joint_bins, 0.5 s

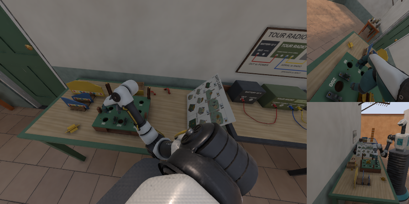R joints 22 5 118 30 -100 -24, 493 -170 154, 7 5 -100, 77 63 8, 52, tips 15 13 124, 24 80 125, 7 81 125, -10 41 62, -22 40 55. Torso joints 326. Base. Head -46 46. Camera 72 -61 665, 45 -50 -74, -72 -70 4

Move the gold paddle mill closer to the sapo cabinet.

132 137 126 130 136 146 141 128 128 128 128 128 128 128 128 128 128 127 130 128 128 131 128 128 128 128 128 128
